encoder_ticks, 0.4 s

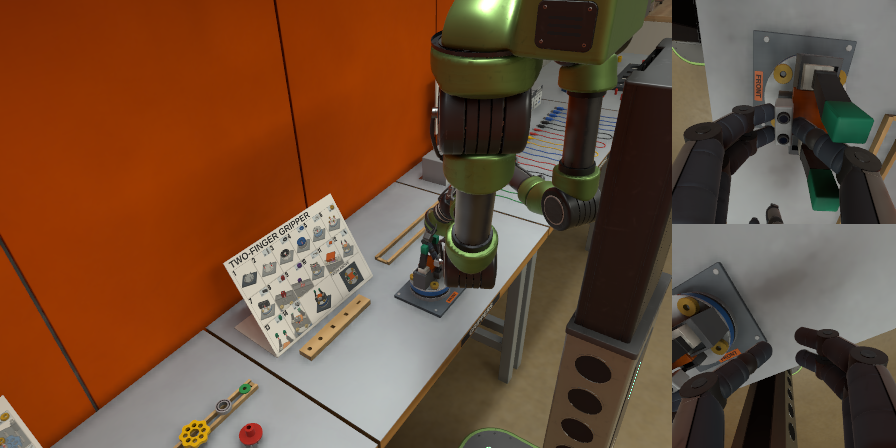R joints 33 -12 102 39 -98 81, 361 -321 952, 0 0 -100, -35 -94 0, 20, tips 0 -19 146, 12 18 146, -12 18 147. L joints -61 12 75 -37 -70 -111, 370 -177 947, 0 0 -100, 100 0 0, 12, tips 0 14 146, 12 -15 146, -12 -14 147. Torso joints 844. Base. Camera -219 866 1883, 57 -61 -56, -77 -63 -10
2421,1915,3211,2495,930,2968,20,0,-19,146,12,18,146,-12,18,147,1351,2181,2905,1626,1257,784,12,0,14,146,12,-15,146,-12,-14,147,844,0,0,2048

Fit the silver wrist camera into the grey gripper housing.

2421,1915,3211,2495,930,2968,20,0,-20,145,12,18,146,-12,18,146,1362,2164,2918,1652,1303,752,0,0,7,143,12,-11,145,-12,-6,144,844,0,0,2048
